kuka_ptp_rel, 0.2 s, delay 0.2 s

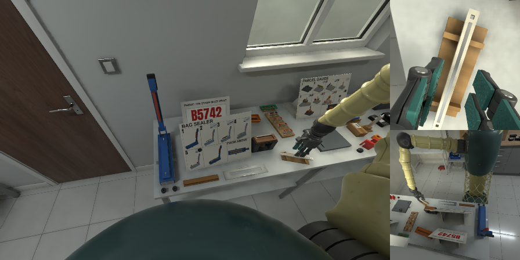R joints 129 44 -22 99 -19 -19 -101, 538 -700 80, 0 0 -100, 95 -32 0, 38. Torso joints 804. Base. Head -8 49. Camera 128 -17 849, 65 -8 -76, -13 -99 0

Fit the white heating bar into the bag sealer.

PTP_REL {A1 -0.03, A2 -0.07, A3 0.02, A4 0.02, A5 -0.01, A6 0.02, A7 0.07}
